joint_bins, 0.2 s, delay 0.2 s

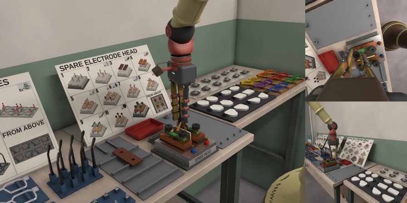R joints -8 22 32 85 0 40 89, 625 79 925, 0 0 -100, -99 -15 0, 23. Torso joints 259. Base. Camera -192 401 1342, 89 -25 -38, -29 -96 -5

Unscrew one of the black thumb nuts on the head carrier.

128 128 128 128 128 128 44 29 128 128 128 128
